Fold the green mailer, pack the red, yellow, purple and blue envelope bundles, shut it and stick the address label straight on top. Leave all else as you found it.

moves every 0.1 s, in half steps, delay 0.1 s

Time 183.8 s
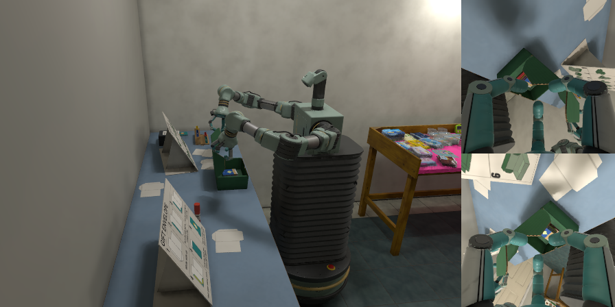C523 R484669718486587453596524517040t500472633i524514633m476514633e532643798 L492669636477587543403476496039t500528632i523487633m476486633e560631567

R431486511507548451500t500495504i508505507m492504507 L441486480504448450500t500505504i508495507m492495507
R423486510507552446500t500495504i504503503m496502504 L433486477504442445500t500505504i504498504m495497504
R427486508508552448500t500491510i510506512m490506512 L436486478504442445500t500510510i510494512m490494512
R435488506507550451500t500494507i503501503m497502503 L442490481504446448500t500506507i503499503m498499503
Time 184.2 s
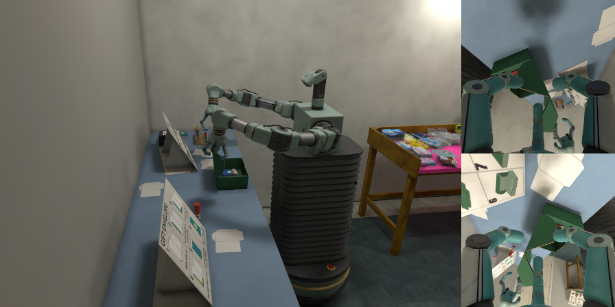C523 R473668719500591458599495491054t500465637i531518638m469518638e526638788 L482667632490591541406505467055t500534636i531482638m469482638e552627576

R454504491506540460500t500491508i508504507m492505507 L457508501503458460500t500507508i508496507m493496507
R474528473504528473500 L473528522502470474500t500505504
R497552454502516487500t500495503 L488552545500484487500
R512564443502510495500i501501501 L499560557499490494500i501499501
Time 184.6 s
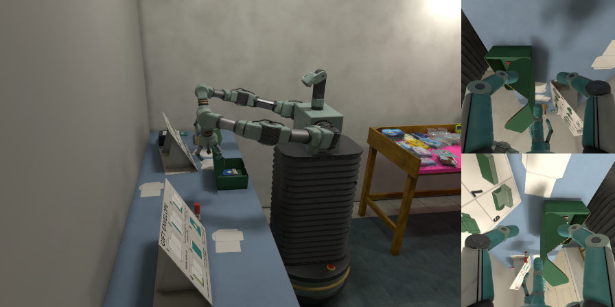C523 R465670717512591460591474469075t500456646i540523646m460523646e520633774 L475670633502591542420526446074t500543646i540477646m461477646e543625590

R527554444502518495500 L512556560499484494500t500502500
R533540452502530492500 L523540554501472493500t500502501
R541522462503542489500 L531524545500460491500
R545512469503546489500 L536510537500456491500
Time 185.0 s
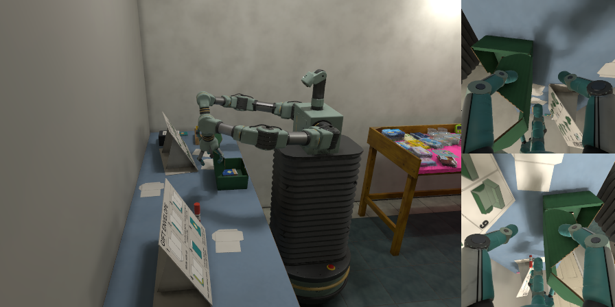C523 R469679708511591460585471457077t500454647i540523647m460523647e518640772 L476679642501591541428529437076t500546647i540477647m460477647e541631591

R543504465503538494500 L534502541499464494500
R538502461500526500500 L529498545500476500500
R526502468 L518498538
R515500481 Li498497500
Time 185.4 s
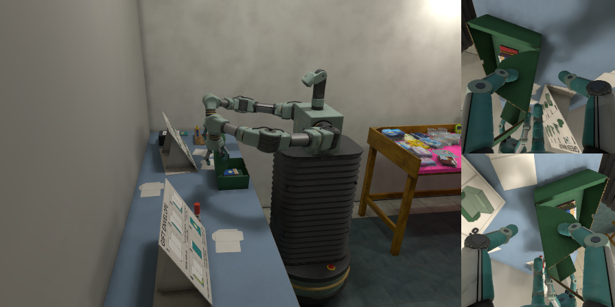C523 R475680702505591459574469440077t500454647i541521646m460523647e519645775 L481680649495591540442530424076t500546647i541480647m460477647e543632588

Ri498503500 Li497496500
Ri498504500 L504498503i497495500
Li497495500
Ri497504500 Li497495500
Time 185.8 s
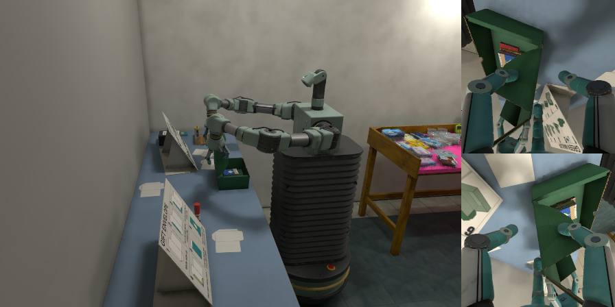C523 R476681701505591459573469440077t500454647i541521646m460523647e519646775 L481680651495591541443530424076t500546647i541478646m460477647e543633587

Ri498504500
R509498500500498504500i498504500 L508500502500500504500
R527502499500490516500i498504500 L526504506497508515500i498496500
R545506498500482530500 L545508512493514529500
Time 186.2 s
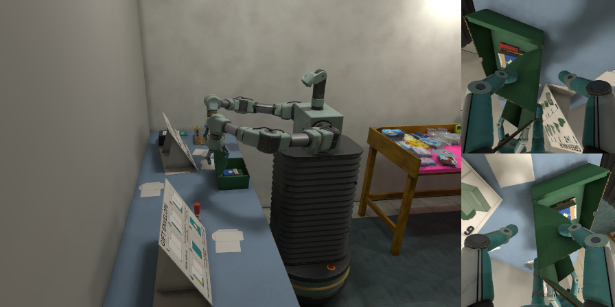C523 R477681701504591459574470440077t500454647i540523646m460523647e519646775 L482680651494591541442530424076t500546647i540477646m460477647e543633587

R559512495498478538500 L560512515492520536500
R562516496500478541500m501500500 L568516515492520541500i499499500
R562526500500480541500 L566526512491518542500e534512454
R558534507502482545500i498500501m502501500 L564536504488516545500e538514452
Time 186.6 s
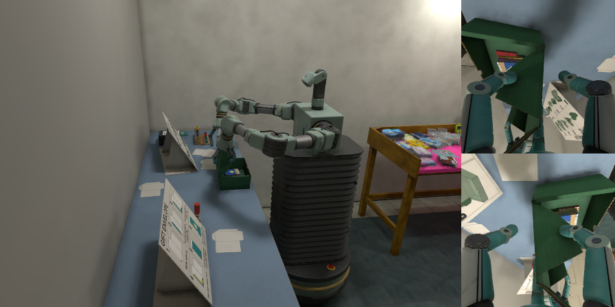C523 R485683700489590458586487450078t500454647i540525646m459522647e523650783 L491683653479590538430512430077t500546647i539475646m459478647e548634579

R556544519502484549500 L560546492486516549500i499501501
R550544525502486549500i498499500 L554544486486514546500m502498500
R535530522500490534500i498498500m503501500 L537530489491510530500
L520514496i498502500m503498500
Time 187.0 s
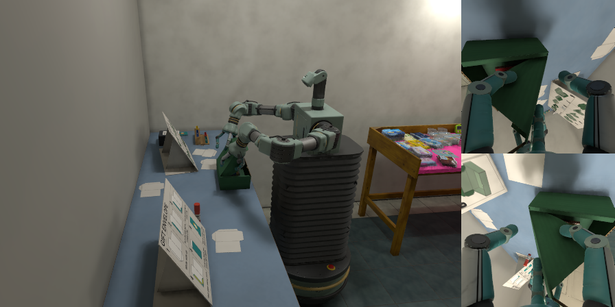C523 R494690704468585457590513459078t500454647i540525647m459522647e529656793 L500690652458584533424487437078t500546647i540475647m458478647e555637571

Ri499498500m503502500
Ri501499500m504502500 L502500499498500501500m504498500
hold
Li499501499m505499499
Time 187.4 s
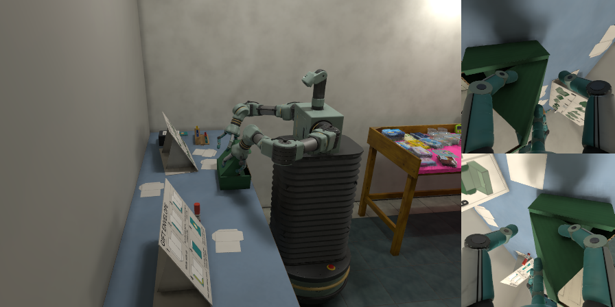C523 R494691704466583456590516460076t500454647i539523647m460524647e532658796 L501691652455583533424483437077t500546647i539477647m458477647e557638569

Rm503500500
R504492503503500496500t500494500i505503500m498503500 Li501500500
R507472508506504485500m497504500 Lm504499500
R510450515510510472500m497504500 Lm504499500
R518436520520526457500m497502500
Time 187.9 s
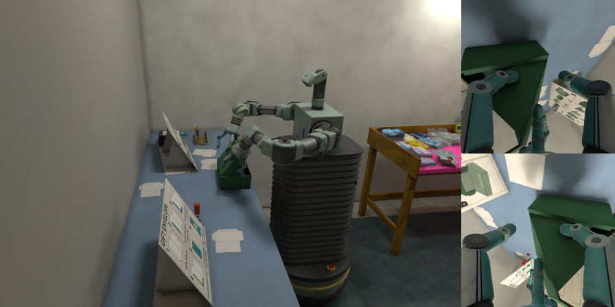C523 R495690705468585458590514459083t500450647i543525647m458525647e531657796 L501691652455583532424483437076t500546647i540477647m460477646e557638569

R524434523531540449500t500501500i500500499m499499500
R530436525541550441500t500501500
R530440522546554438500i499499500m501498500 Lt500501500
R527444512545554441500 L502496499502502499500m503499501
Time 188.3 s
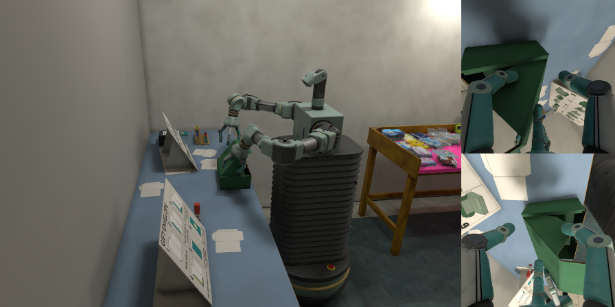C523 R498680710486596476582498443086t500449647i544526646m456526647e526643788 L501691652455583532424483437076t500546647i540477647m460477646e557638569

R525456491539546447500t500501500 L502494499500502496500t500504500i504498500m499497501
R520478453526530461500 L502486499500504491500
R519500417515516474500 L500478496500506487500t500505500i505497500m497496500
R522522399 L495468482501506486500t500505500i504497500m495495500
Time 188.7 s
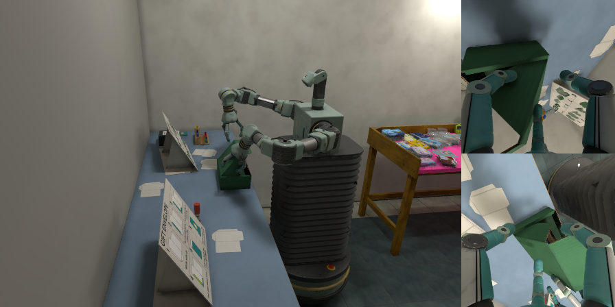C523 R503673709515599499561490421084t500450647i543525647m457525647e520630774 L501690651457584533423485438081t500549647i542476647m459476647e557638569

R528534401504502498500 L483466468500506488500t500505500i504497500m493495500
R531540415498500505500 L466472464499512489500t500504500i503496500m494497500
R526538436499500510500i496503500 L445492475495522491500t500503499i502496499m496500499
R518526463i495503500 L417522507490538490500
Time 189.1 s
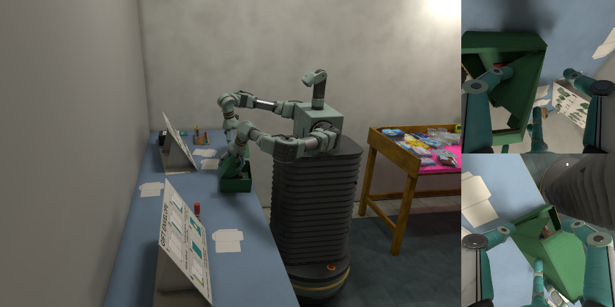C523 R507678693520598503559490420086t500450647i548522647m457525647e516632758 L498686647465587535419491442096t500555647i550473647m453471647e558635569

R509516484i492502500 L396548539486550487500t500502500i498497500m498500500
R503506496i491502500m501504500 L390560558485554485500i495499500
L396562559485552485500i494500501m499500500
Ri492499500m501505500 L411560567487546489500i493501501
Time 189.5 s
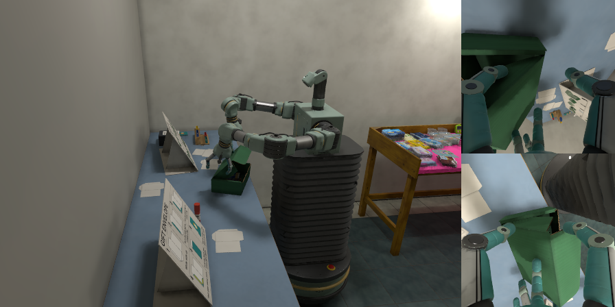C523 R509681688517599502559492419086t500450647i546527647m456522646e515635755 L483692650482592536407495465103t500558647i555469646m450471647e546636582

Ri493498499 L426564577488540491500i496500501
Ri494497499m501504500 L453568594493530495500i493502501
L483570603495518498500
L509562595i494504501
